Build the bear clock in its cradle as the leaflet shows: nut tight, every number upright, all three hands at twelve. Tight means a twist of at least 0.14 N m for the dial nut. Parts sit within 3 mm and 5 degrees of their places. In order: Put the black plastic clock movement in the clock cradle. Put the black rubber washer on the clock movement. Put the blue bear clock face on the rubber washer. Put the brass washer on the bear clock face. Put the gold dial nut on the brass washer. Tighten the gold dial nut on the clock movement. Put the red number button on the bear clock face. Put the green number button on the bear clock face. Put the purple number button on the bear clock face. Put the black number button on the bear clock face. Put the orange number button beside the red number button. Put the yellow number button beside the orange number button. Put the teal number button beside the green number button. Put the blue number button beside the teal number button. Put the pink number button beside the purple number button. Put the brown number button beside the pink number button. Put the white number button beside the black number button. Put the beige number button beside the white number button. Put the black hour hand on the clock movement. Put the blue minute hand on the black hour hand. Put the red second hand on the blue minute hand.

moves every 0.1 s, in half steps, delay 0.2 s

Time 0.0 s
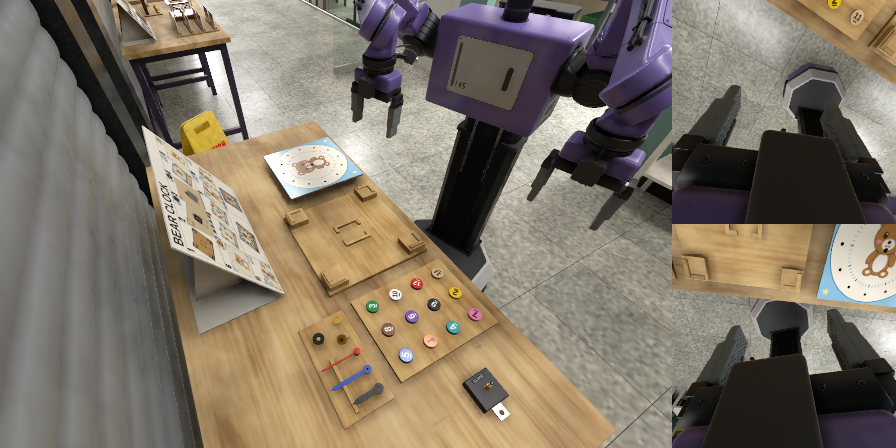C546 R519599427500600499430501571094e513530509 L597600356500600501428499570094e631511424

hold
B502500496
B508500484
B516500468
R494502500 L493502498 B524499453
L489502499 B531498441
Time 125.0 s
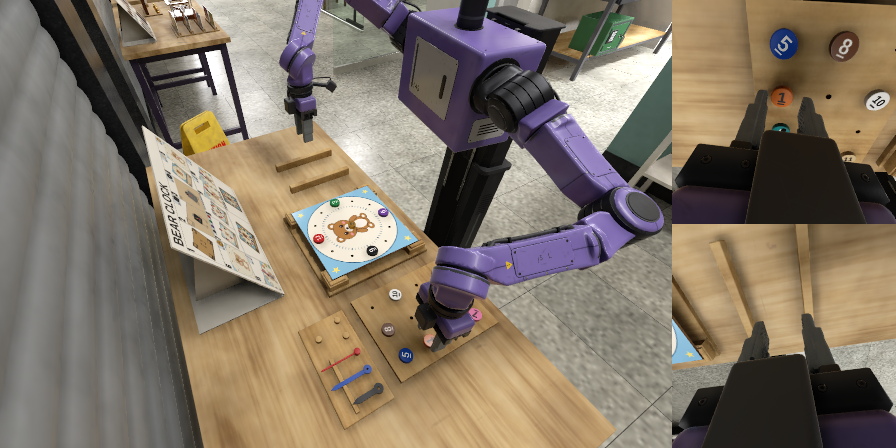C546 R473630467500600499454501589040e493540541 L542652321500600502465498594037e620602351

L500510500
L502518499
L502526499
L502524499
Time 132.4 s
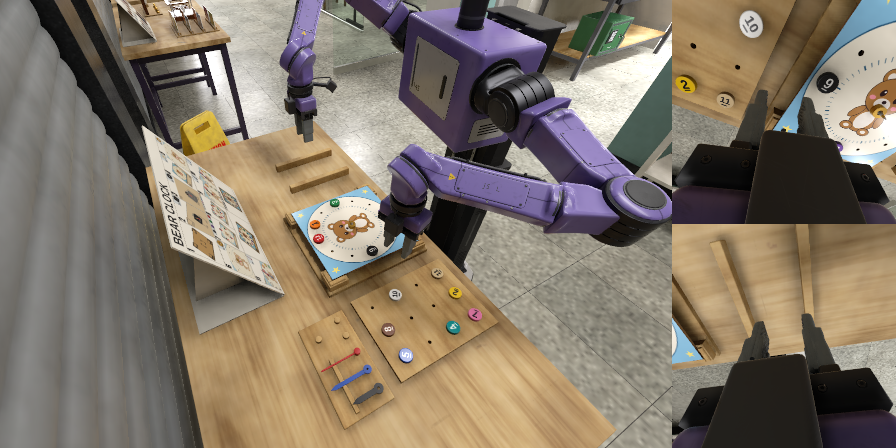C546 R473630467500600499454501589040e493540541 L531641367499600502427498569037e613594346

L624514424497474497500e601560592
L613530431499478496500e590534586
L592546447499484496500e574512570
L562558465e553504552
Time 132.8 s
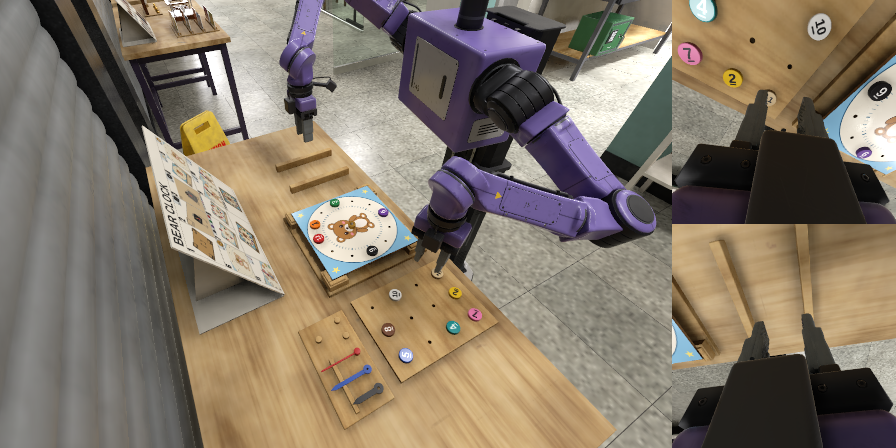C546 R473629467500600499454501589040e493540541 L549641356498600502419497559037e630611360

L537556479497496497500e532502533
L518538490
hold
hold
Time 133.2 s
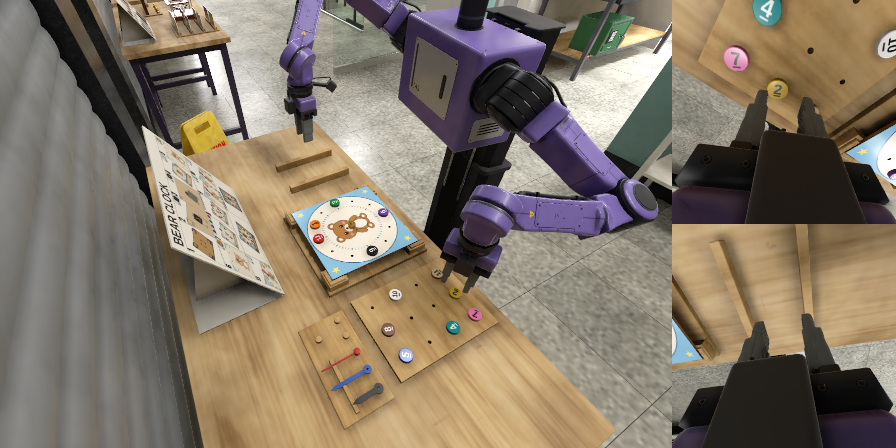C546 R473630467500600499454501589040e493540541 L561650349499600502415498553037e640613371

L500500500
hold
hold
hold
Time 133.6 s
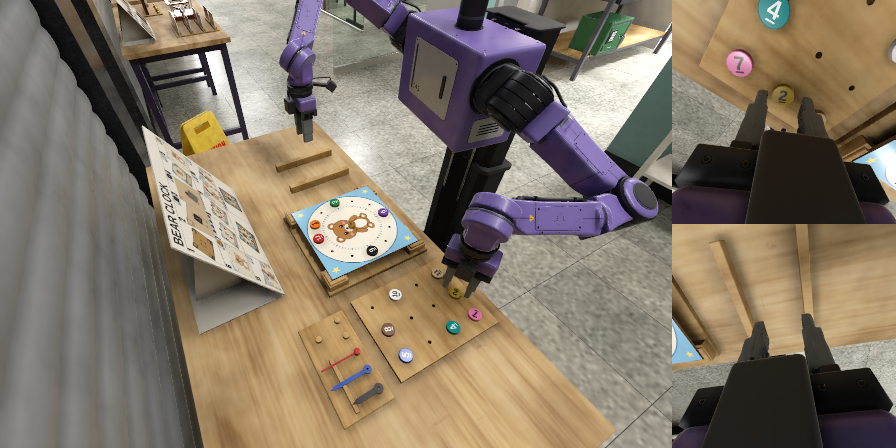C546 R473630467500600499454501589040e493540541 L562652349499600501415499553037e641613372

L500510500
L500522500e501498502
L500530500e504496502
L500528500500502500500e506492500
L500520500
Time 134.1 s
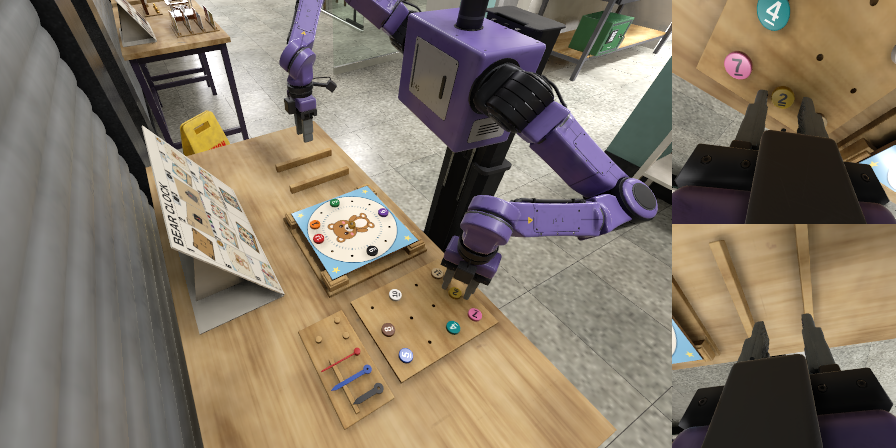C546 R473630467500600499454501589040e493540541 L562654348499600501415499553037e641614372

hold
hold
hold
L500498500500500500484
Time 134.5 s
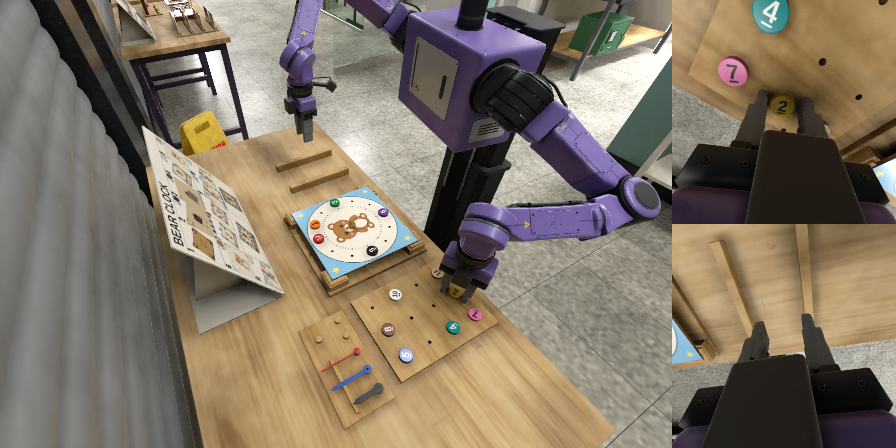C546 R473630467500600499454501589040e493540541 L562657348499600501416499554037e642613372

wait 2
L500500500
L500496500
L500476500
L497450500500500500490
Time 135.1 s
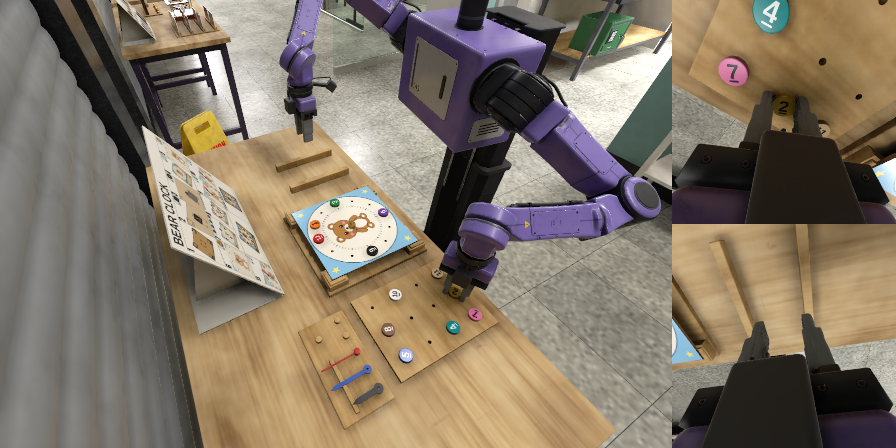C546 R473630467500600499454501589040e493540541 L562657348499600501416499554027e642613372

L490428506e494462468
L478420517e483456456
L453430538500508500500
L428448557500514500500
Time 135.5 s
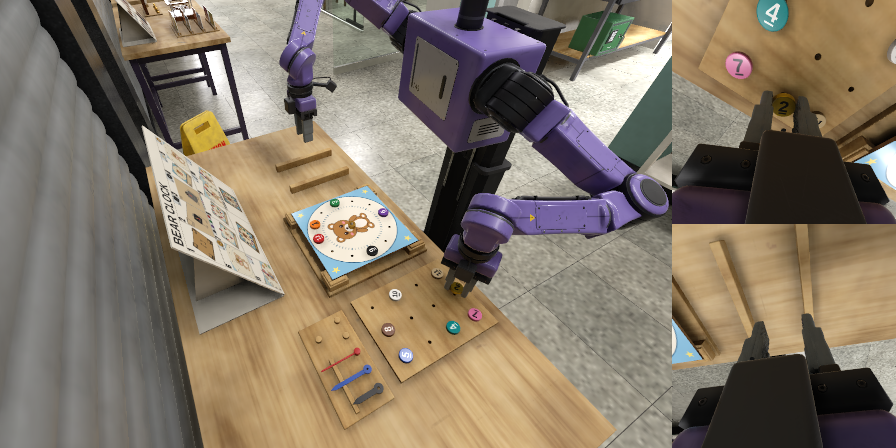C546 R473630467500600499454501589040e493540541 L561651348499600501416499554026e642609369

L407470573500520500500
L396488582500520500500
L390496587500522500500
L389498589501522502500
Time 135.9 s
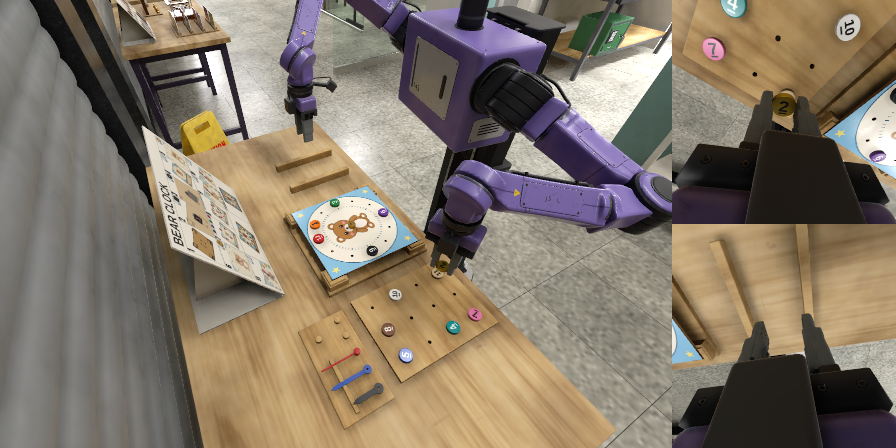C546 R473629467500600499454501589040e493540541 L551641357500600500419500559026e634599358

L389498589501522502500
L390500587503522503500
L391500584503522503500
L392500583503522503500
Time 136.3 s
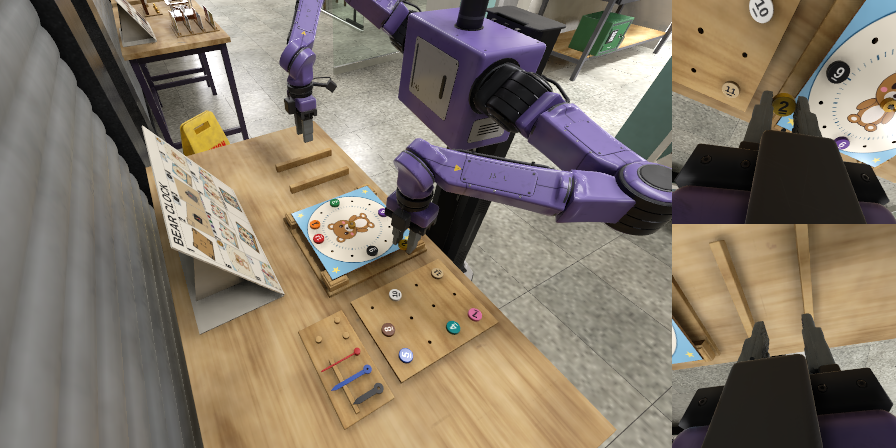C546 R473630467500600499454501589040e493540541 L535640369501600500426501568026e611581344

L391498584503522503500
L391498584503522503500
L388498584503522503500
L388502581500522503500e370480557
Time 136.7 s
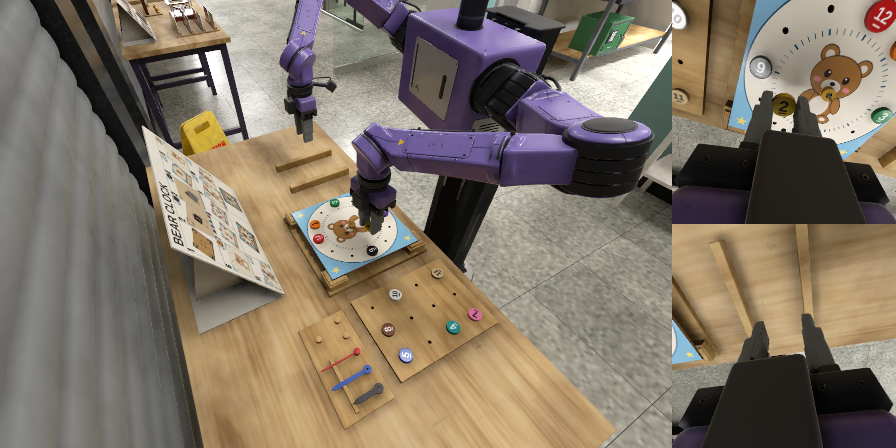C546 R473630467500600499454501589040e493540541 L514640385501600500437500578026e583562344

L395512578500522503500
L407524573501518502500
L430538553503512503500
L455546534
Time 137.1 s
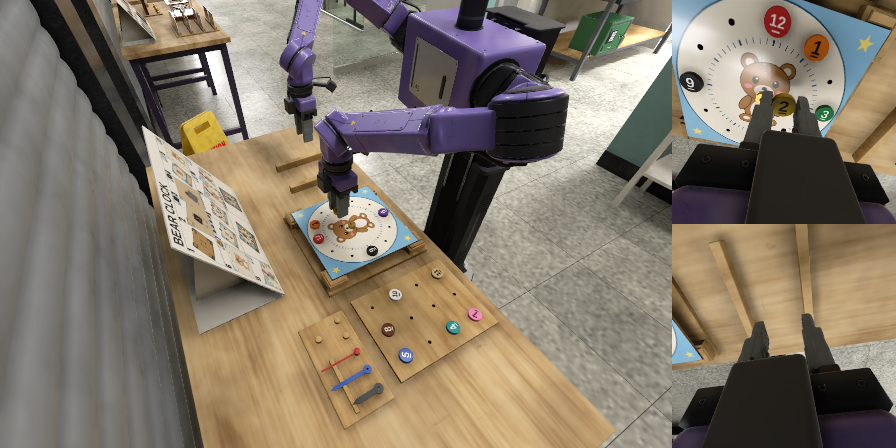C546 R473630467500600499454501589040e493540541 L496641399501600500447501585026e559557354

L478538514
L490522504500502503500
L496506498
hold
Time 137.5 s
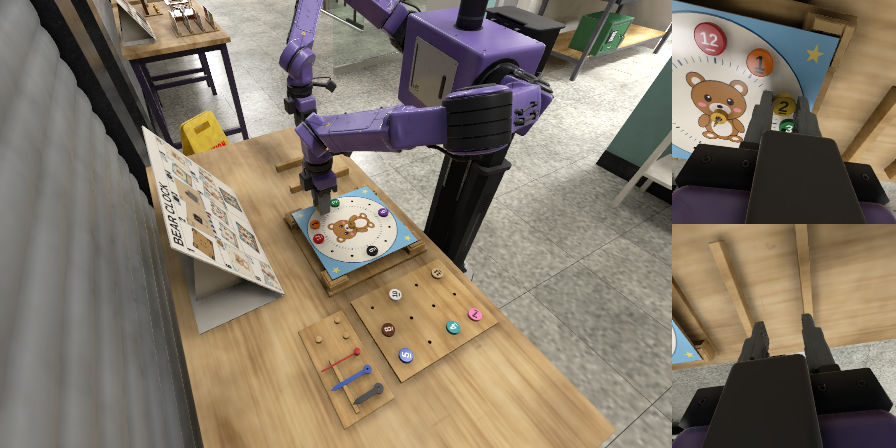C546 R473630467500600499454501589040e493540541 L486647407501600501452499588026e548559361

hold
L498502501500498500500
L500506503
L500508503e496512498
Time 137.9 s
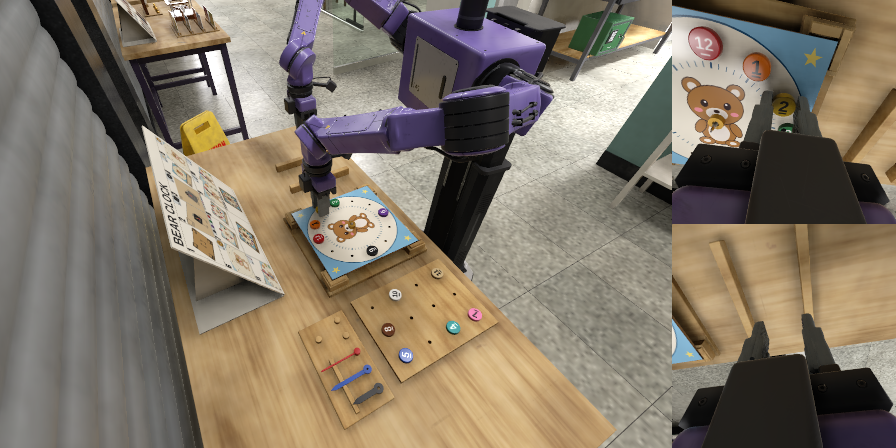C546 R473630467500600499454501589040e493540541 L486648407500600501452499588026e548560361

L500512503e497512497
L501514502
L501516502
L501516502
